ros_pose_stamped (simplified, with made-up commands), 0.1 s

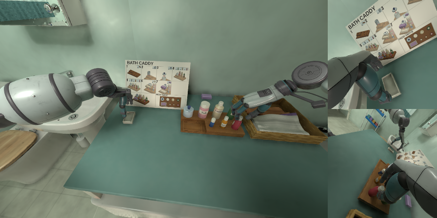R 603 -434 124, 15 -3 -99, 22 98 0, 29, tips 22 34 153, 30 85 154, 5 83 154. L 769 152 86, -1 0 -100, -99 14 1, 93, tips 21 -1 153, 30 -115 155, 6 -115 155. Base. Head -6 41. Camera 239 -8 527, 75 -7 -66, -10 -100 0
right_pose: {position: {x: 0.6033, y: -0.4345, z: 0.1242}, orientation: {x: 0.109, y: 0.991, z: -0.007, w: 0.078}}
right_gripper: {position: 0.0294}
right_thumb: {thumb_x: 0.0215, thumb_y: 0.0343, thumb_z: 0.1533}
right_index: {index_x: 0.0304, index_y: 0.0854, index_z: 0.1545}
right_middle: {middle_x: 0.0053, middle_y: 0.0826, middle_z: 0.1543}
left_pose: {position: {x: 0.7693, y: 0.1519, z: 0.0860}, orientation: {x: 0.657, y: -0.754, z: -0.001, w: 0.003}}
left_gripper: {position: 0.0934}
left_thumb: {thumb_x: 0.0212, thumb_y: -0.0013, thumb_z: 0.1533}
left_index: {index_x: 0.0298, index_y: -0.1152, index_z: 0.1551}
left_middle: {middle_x: 0.0057, middle_y: -0.1149, middle_z: 0.1546}
base: {forward: 0.0000, left: 0.0000, turn_left: 0.000}
head: {pan: -0.099, tilt: 0.722}

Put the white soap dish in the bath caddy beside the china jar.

right_pose: {position: {x: 0.6035, y: -0.4347, z: 0.1237}, orientation: {x: 0.108, y: 0.991, z: -0.007, w: 0.077}}
right_gripper: {position: 0.0374}
right_thumb: {thumb_x: 0.0215, thumb_y: 0.0295, thumb_z: 0.1528}
right_index: {index_x: 0.0303, index_y: 0.0886, index_z: 0.1545}
right_middle: {middle_x: 0.0054, middle_y: 0.0856, middle_z: 0.1539}
left_pose: {position: {x: 0.7694, y: 0.1518, z: 0.0859}, orientation: {x: 0.657, y: -0.754, z: -0.001, w: 0.003}}
left_gripper: {position: 0.1092}
left_thumb: {thumb_x: 0.0212, thumb_y: 0.0069, thumb_z: 0.1533}
left_index: {index_x: 0.0298, index_y: -0.1234, index_z: 0.1550}
left_middle: {middle_x: 0.0054, middle_y: -0.1232, middle_z: 0.1546}
